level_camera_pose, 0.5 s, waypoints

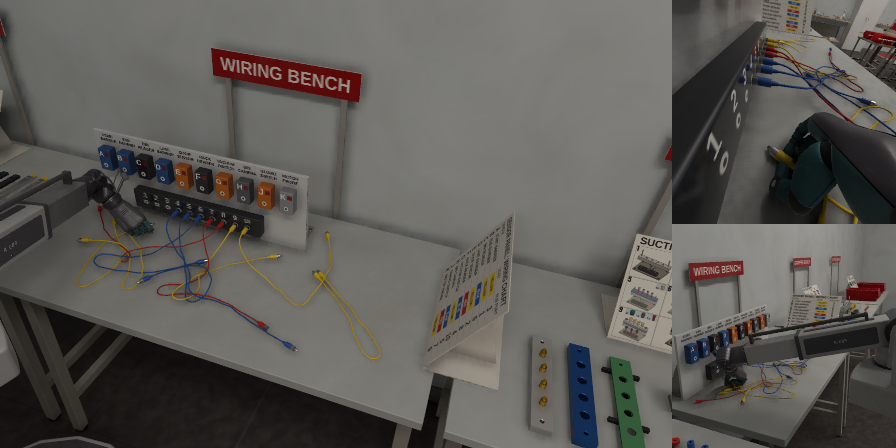R -577 1051 1384, 20 89 41, 76 12 -64, 0, tips 18 35 104, 19 60 103, 6 33 78, -8 29 70, -17 31 61. Base. Camera 1047, 4 58 81, 100 -6 0
R356763596520589541576512436000t500500500i500500500m500500500r500500500l500500500 B500500500

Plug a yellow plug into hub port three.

R356756596520589540575512435001t500501499i500497500m500500497r500500496
